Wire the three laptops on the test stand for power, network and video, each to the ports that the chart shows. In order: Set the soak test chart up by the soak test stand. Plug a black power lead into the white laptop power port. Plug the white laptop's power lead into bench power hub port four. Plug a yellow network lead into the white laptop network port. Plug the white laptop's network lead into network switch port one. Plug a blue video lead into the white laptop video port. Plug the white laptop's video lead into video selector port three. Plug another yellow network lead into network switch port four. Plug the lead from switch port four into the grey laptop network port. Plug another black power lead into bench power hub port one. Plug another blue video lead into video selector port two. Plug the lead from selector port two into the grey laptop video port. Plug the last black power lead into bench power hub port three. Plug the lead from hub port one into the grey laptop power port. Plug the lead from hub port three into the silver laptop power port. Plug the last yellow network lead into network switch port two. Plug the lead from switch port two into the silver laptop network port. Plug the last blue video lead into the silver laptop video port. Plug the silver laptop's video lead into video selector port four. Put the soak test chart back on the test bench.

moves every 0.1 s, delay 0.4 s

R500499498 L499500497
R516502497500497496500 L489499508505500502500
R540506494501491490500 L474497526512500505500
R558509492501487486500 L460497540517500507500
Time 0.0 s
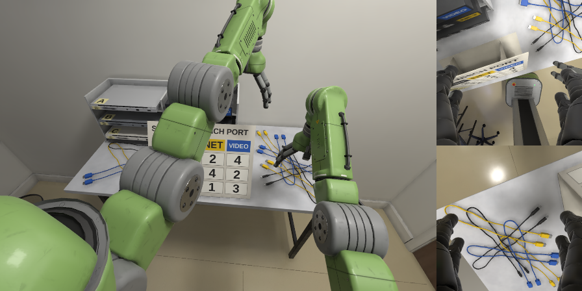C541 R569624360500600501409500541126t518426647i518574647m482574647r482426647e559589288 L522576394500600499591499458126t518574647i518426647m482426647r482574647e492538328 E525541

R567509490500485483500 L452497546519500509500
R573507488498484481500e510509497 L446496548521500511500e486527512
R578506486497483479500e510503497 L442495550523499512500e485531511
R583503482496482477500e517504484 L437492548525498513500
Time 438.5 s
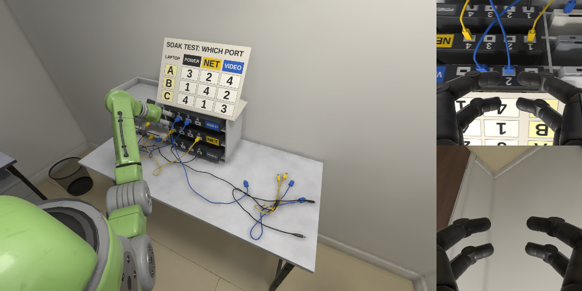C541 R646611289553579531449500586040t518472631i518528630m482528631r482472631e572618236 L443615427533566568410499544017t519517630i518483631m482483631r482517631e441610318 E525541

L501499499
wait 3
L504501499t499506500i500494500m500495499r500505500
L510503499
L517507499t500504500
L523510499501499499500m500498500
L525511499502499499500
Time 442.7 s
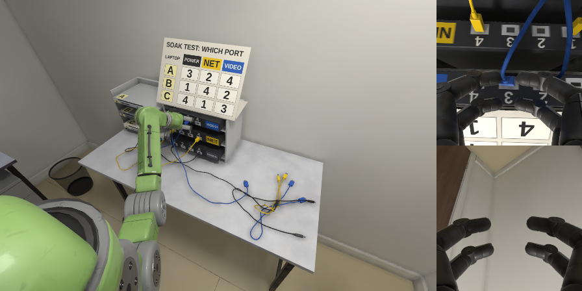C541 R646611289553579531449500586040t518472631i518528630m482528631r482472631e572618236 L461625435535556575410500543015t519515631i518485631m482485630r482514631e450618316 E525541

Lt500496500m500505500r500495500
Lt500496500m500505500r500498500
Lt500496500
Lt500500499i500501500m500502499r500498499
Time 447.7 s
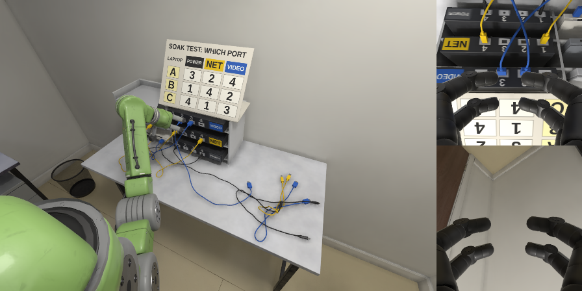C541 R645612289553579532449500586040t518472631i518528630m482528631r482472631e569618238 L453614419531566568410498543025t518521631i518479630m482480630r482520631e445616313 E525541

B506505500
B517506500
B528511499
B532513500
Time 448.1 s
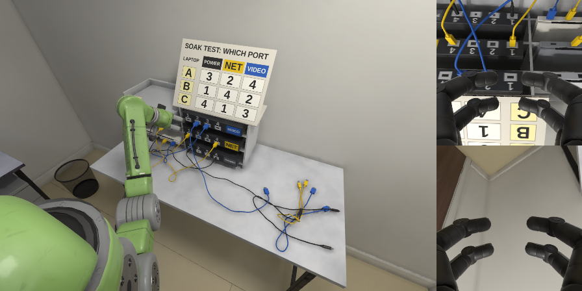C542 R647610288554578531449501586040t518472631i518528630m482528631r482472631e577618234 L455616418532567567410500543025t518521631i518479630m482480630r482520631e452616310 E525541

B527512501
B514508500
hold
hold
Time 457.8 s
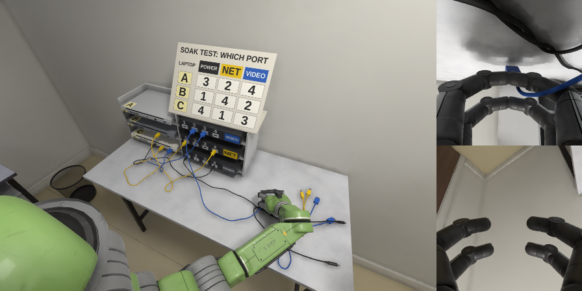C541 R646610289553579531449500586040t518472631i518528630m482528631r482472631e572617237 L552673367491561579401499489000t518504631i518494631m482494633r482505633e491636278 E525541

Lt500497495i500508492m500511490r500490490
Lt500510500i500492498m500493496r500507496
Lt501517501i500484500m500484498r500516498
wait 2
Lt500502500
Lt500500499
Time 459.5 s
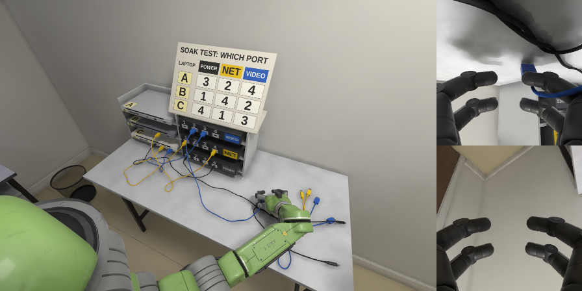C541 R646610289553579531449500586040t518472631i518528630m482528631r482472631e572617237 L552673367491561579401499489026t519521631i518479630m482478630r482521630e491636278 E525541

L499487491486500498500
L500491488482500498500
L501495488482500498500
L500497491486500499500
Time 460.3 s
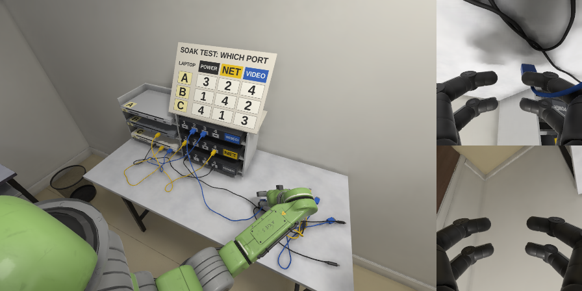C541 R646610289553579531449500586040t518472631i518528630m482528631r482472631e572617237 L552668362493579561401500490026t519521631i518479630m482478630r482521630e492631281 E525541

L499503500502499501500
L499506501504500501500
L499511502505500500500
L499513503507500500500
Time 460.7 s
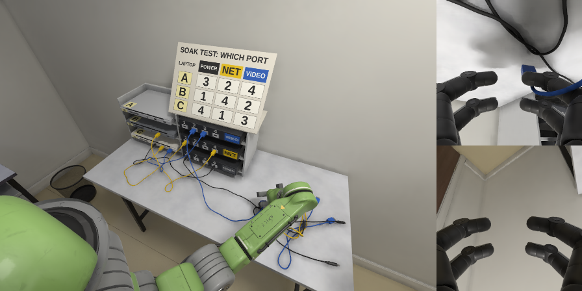C541 R646610289553579531449500586040t518472631i518528630m482528631r482472631e572617237 L552668360494583555401500490026t519521631i518479630m482478630r482521630e493629282 E525541

L498516503508500501500
L498515503507500501500
L499513502505500500500
L500509502
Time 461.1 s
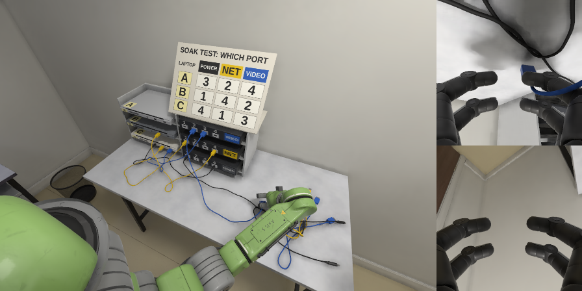C541 R646610289553579531449500586040t518472631i518528630m482528631r482472631e572617237 L552671361493580559401499489026t519521631i518479630m482478630r482521630e492631281 E525541

L499504501502501500500
hold
hold
hold
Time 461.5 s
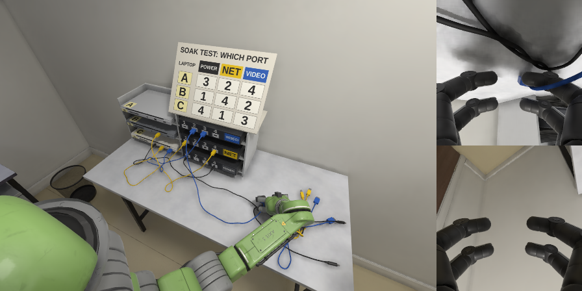C541 R646610289553579531449500586040t518472631i518528630m482528631r482472631e572617237 L552678363492575566401499489026t519521631i518479630m482478630r482521630e492634280 E525541

hold
hold
Lt500506500i500494500m500495500r500506500
Lt500511501i500489501m500489501r500511501
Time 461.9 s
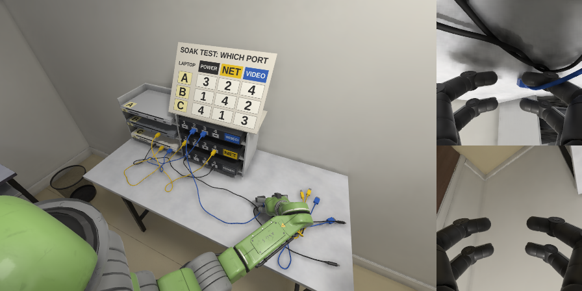C541 R646610289553579531449500586040t518472631i518528630m482528631r482472631e572617237 L552678363492574567401499490026t519521631i518479630m482478630r482521630e491634279 E525541

Lt500513506i500484508m500484508r500516508
Lt500514513i500483516m500482516r500517516
Lt500516513i500487512m500486512r500513512
Lt499518509i500484507m500484507r500516507
Lt499518503i500485502m500488502r500512502
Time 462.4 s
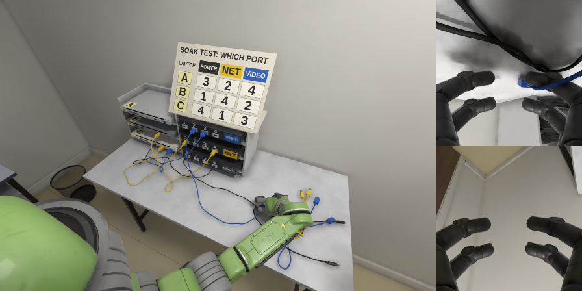C541 R646610289553579531449500586040t518472631i518528630m482528631r482472631e572617237 L552678363492574567401499490037t519527631i518474631m482474631r482526631e491634279 E525541

Lt500515500i500487501
Lt500509498i500490500
Lt500505499
Lt500502499
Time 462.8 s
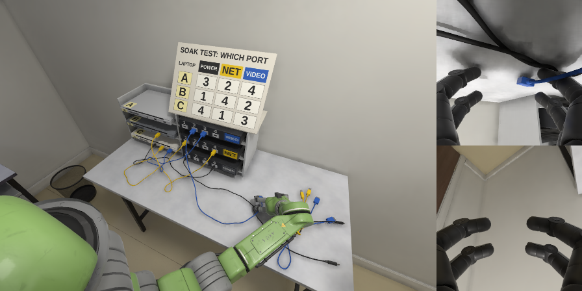C541 R646610289553579531449500586040t518472631i518528630m482528631r482472631e572617237 L552678363492574567401499490071t519543645i518456645m482455645r482545645e491634279 E525541

Lt501500500
Lt500499500
Lt500498501i500498500
Lt500497501i500499500
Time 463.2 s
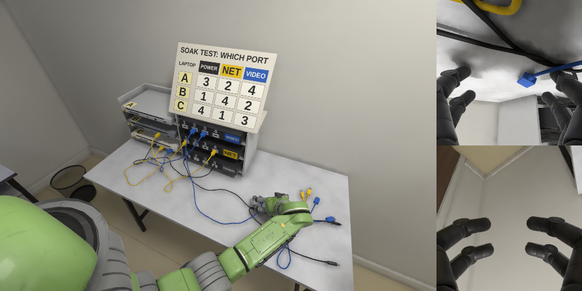C541 R646610289553579531449500586040t518472631i518528630m482528631r482472631e572617237 L552677363493574567401499490101t518560646i518442647m482445646r482555646e491634279 E525541

L497501498t500497501
L495501496t500497501i500500499
L493500494i500502499
L493497494499500500500t500498500i500503500
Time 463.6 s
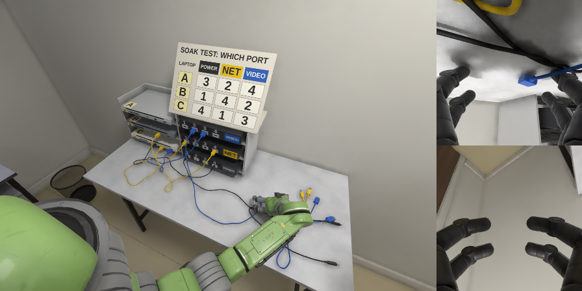C541 R646610289553579531449500586040t518472631i518528630m482528631r482472631e572617237 L552677363493574567401500490102t518560645i518441647m482445646r482555646e491634279 E525541

L494493493498500500500i500503500
L496488493496499500500i500502501
L498483493494499499500t500501500
L499480494493500499500
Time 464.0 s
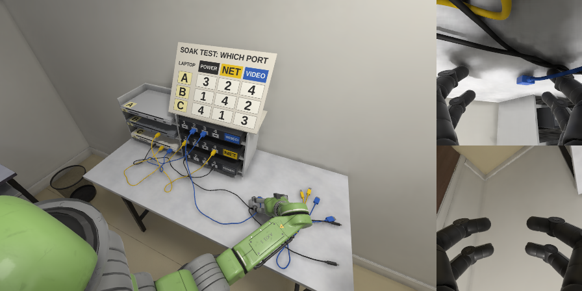C541 R646610289553579531449500586040t518472631i518528630m482528631r482472631e572617237 L551678362492574567401499490098t518555647i518441646m482445646r482555646e490635278 E525541

L500480493493500499500i500501500
L500482494494500499500
L499486495495500500500
L499491497496500500500
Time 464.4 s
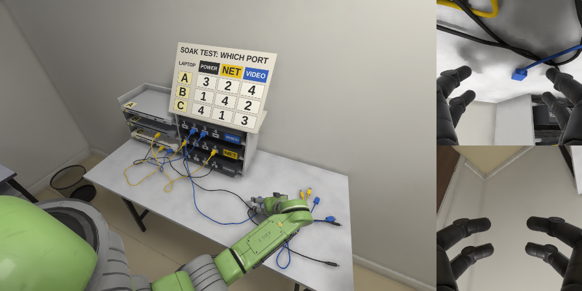C541 R646610289553579531449500586040t518472631i518528630m482528631r482472631e572617237 L550673359493577563401499489095t518555647i518444647m482445646r482555646e489634278 E525541

hold
hold
hold
hold
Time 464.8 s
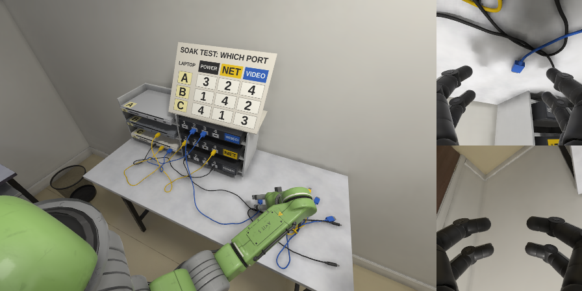C541 R646610289553579531449500586040t518472631i518528630m482528631r482472631e572617237 L550666356494583556401499490094t518555647i518445647m482445646r482555646e490631279 E525541

L495500503500503500500t500495500i500505500m500506500r500494500
L492502506500507500500t500489500i500511500m500512500r500488499
L488503510501511500500t500489499i500512498m500513497r500488497
L486503512501513500500t500493498i500512493m500513492r500487491
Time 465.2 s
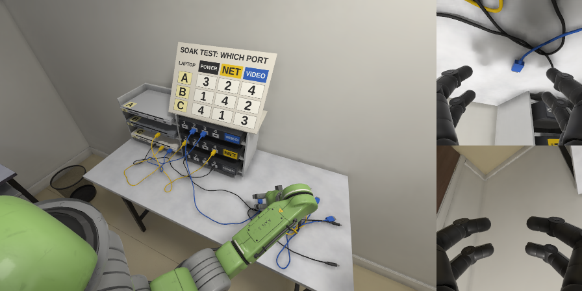C541 R646610289553579531449500586040t518472631i518528630m482528631r482472631e572617237 L550665356494584554401499490094t518555647i518445647m482445646r482555646e490630280 E525541

L487503510500512500500t500496496i500513486m500513485r500486485
L491503507500509500500t500496495i500512487m500511488r500489488
L495501504500505500500t500494492i500510492m500510493r500490494
L498500501t500489488i500510497m500510498r500491498
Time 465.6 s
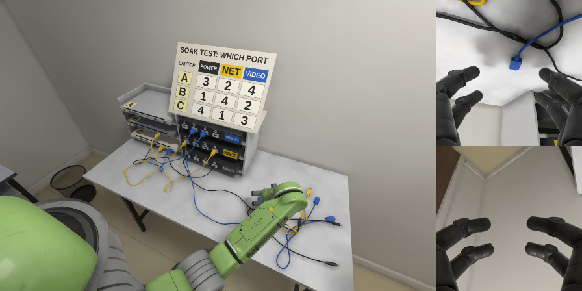C541 R646610289553579531449500586040t518472631i518528630m482528631r482472631e572617237 L547666360500583555400499502072t518544646i518456645m482457645r482543644e487632279 E525541

Lt500489490i500506498m500506499r500494499
Lt500492494i500506499m500505499r500496499
Lt500494499i500503500r500498500
Lt500494500
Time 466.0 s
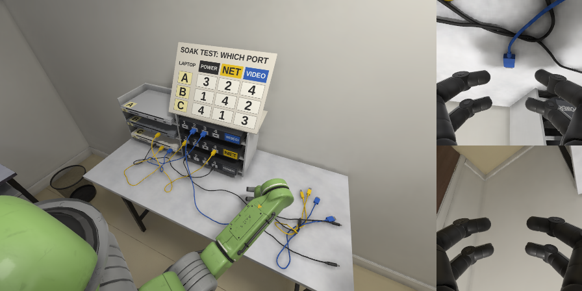C541 R646610289553579531449500586040t518472631i518528630m482528631r482472631e572617237 L545668362506584554401499513052t518539640i518470632m482471631r482529631e483634279 E525541

L499502501502500499500t500496499i500502499m500502499r500498499
L500505503506500499500t500493497i500508496m500508496r500492496
L500510505511499499500t500501500i500501500m500501500r500499500
L500514508516499498500t500497500i500505499m500505499r500495499
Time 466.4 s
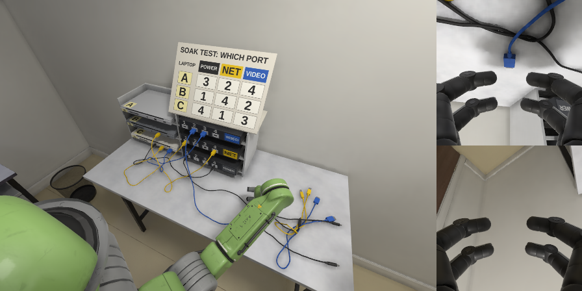C541 R646610289553579531449500586040t518472631i518528630m482528631r482472631e572617237 L544668362506584555401499513031t518525631i518478631m482478630r482522630e483634279 E525541

L500518508518499497500t500501501i500496502m500496502r500504502
L500518507517499497500t500500501m500496502
L500517505513500498500
L500515503507501499500
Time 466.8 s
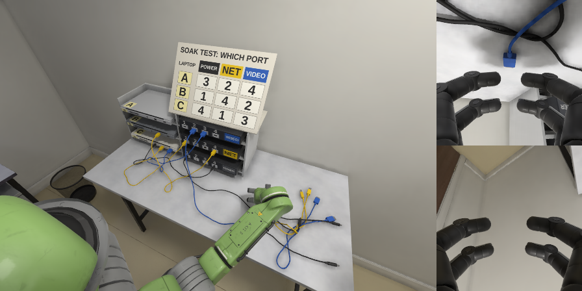C541 R646610289553579531449500586040t518472631i518528630m482528631r482472631e572617237 L545670364506579561401499512021t518520629i518483629m482483628r482518628e481636277 E525541

L499512501
L499508501
L498505500
L498504500
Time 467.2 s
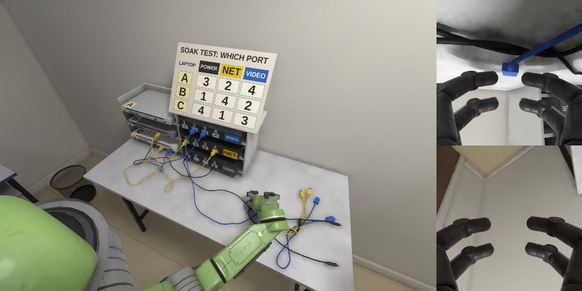C541 R646610289553579531449500586040t518472631i518528630m482528631r482472631e572617237 L545678368508562578401499511026t518521631i518479630m482479631r482521630e478641273 E525541

Li500499501
hold
Lt501501501
Lt500495501i500504501m500505500r500495501
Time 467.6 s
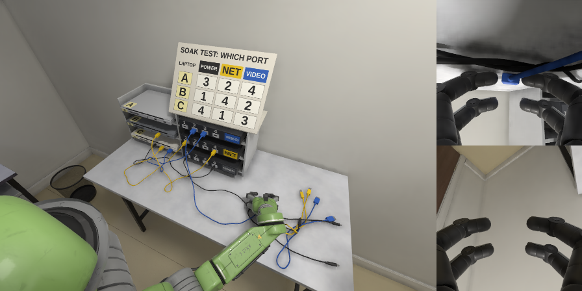C541 R646610289553579531449500586040t518472631i518528630m482528631r482472631e572617237 L546680369509561579401500511026t518521630i518479630m482479631r482521630e477642273 E525541

L498504500
L498504500i500505500m500505500r500495500
Lt500497500i500505500m500505500r500494499
Lt500501500m500505500r500494500
Lt500503500i500499501m500505500r500495500
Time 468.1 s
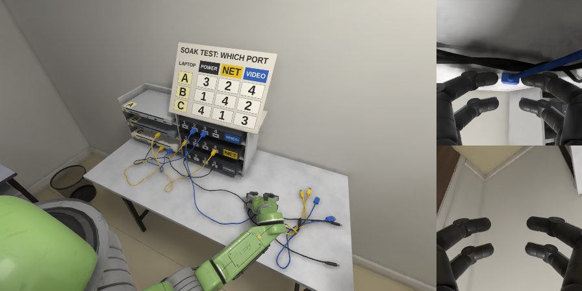C541 R646610289553579531449500586040t518472631i518528630m482528631r482472631e573617237 L546680369509561579401500511023t518519630i518480630m482481631r482519631e478642273 E525541

Lm500505500r500495500
Lm500505500r500495500
Lm500505500r500495500
Lm500505500r500495500
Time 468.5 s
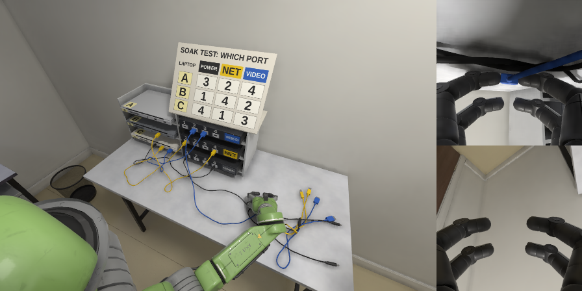C541 R646610289553579531449500586040t518472631i518528630m482528631r482472631e572617237 L546680369509561579401500511017t518517630i518483630m482487631r482513631e478641273 E525541

Lt500494499i500507498m500507496r500493496
Lt500488495i500515493m500513490r500487490
Lt500485492i500521488m500519485r500481485
Lt500487493i500519489m500518487r500482487
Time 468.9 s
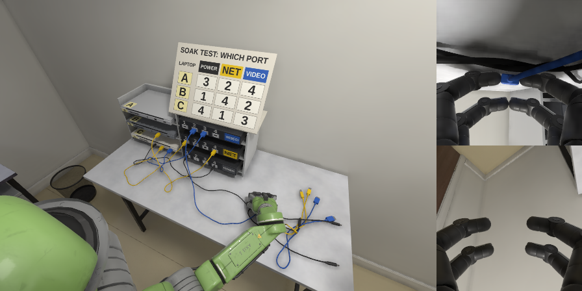C541 R646610289553579531449500586040t518472631i518528630m482528631r482472631e572617237 L546680369509561579401500511019t518518630i518483630m482492631r482508631e478641273 E525541

L498501500t500487493i500520489m500519487
L498499500
L498494500
L499489499t501488494i500519490m500516489r500484489
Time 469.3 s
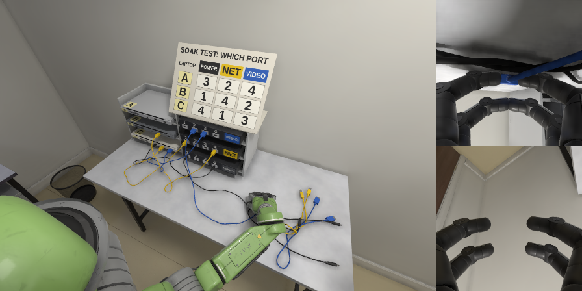C541 R646610289553579531449500586040t518472631i518528630m482528631r482472631e572617237 L546680369509561579401500511015t518515629i518484629m482494630r482506630e478641273 E525541

L499485499t501492497i500513494m500510494r500490494
L499484499t501494498i500510496m500508496r500492496
L499487499t500494497
Li500510495m500508495
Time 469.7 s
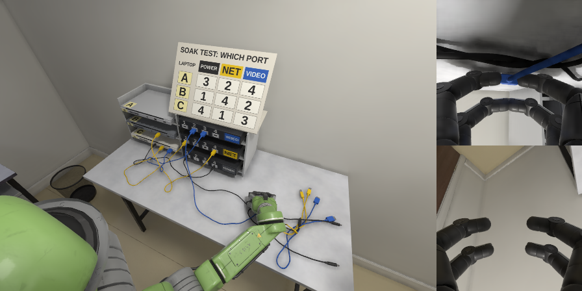C541 R646610289553579531449500586040t518472631i518528630m482528631r482472631e572617237 L545678369508561578401499511014t518515630i518484630m482495629r482505629e477641273 E525541

hold
hold
L499499500
L498498500
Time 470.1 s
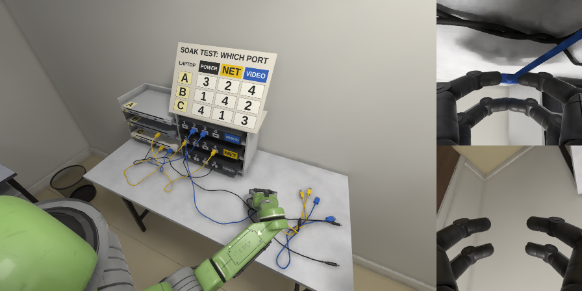C541 R646610289553579531449500586040t518472631i518528630m482528631r482472631e572617237 L545673369508561578401499511015t519515631i518484630m482494630r482505630e477641273 E525541

L493495503501499500500
L485491506500498500500
L473484510500498500500
L462477514500497500500
L456473516500496500500
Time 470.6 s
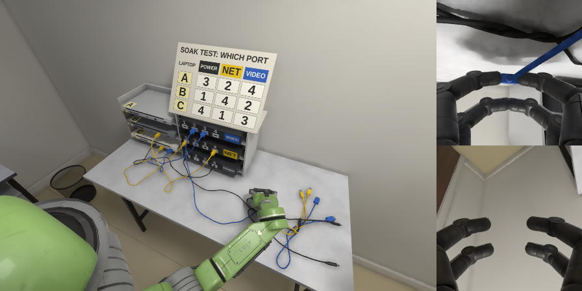C541 R646610289553579531449500586040t518472631i518528630m482528631r482472631e572617237 L545673369508561578401499511015t518515631i518484630m482494630r482505630e477640273 E525541

L454472516500496500500t500493496i500511495m500510494r500491495
L453472516500496500500
L453471516500496500500t500491495i500513493m500511492r500489493
L454470517500495500500t500493496i500511495m500509494r500491495
